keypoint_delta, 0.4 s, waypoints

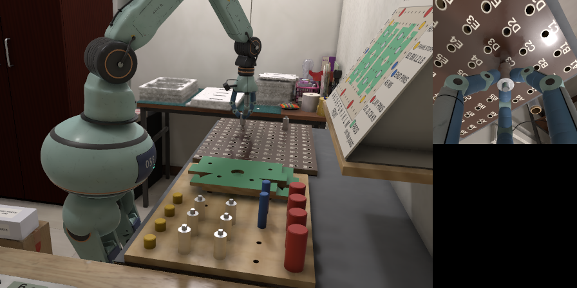R 115 366 1433, 0 100 2, -13 -2 99, 15, tips 0 -15 146, 15 8 146, -13 8 146. Base. Camera 1311, 1 32 95, 100 -3 0

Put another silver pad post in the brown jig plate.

R500508500498500514501501484t500526484i466482472m533482473
